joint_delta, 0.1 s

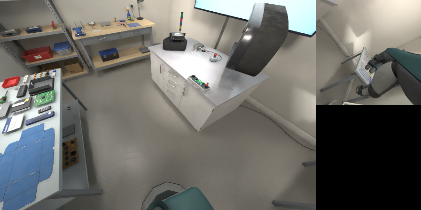R joints 6 -5 133 -5 -19, 547 -44 316, 34 -23 -91, 94 17 31, 47, tips 15 16 124, 21 78 125, 4 78 125. Torso joints 600. Base. Head 70 51. Camera -34 245 786, 21 59 -78, 94 -33 0

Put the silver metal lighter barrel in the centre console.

R500501500500500500t500500500i500500500m500500500 B557499473
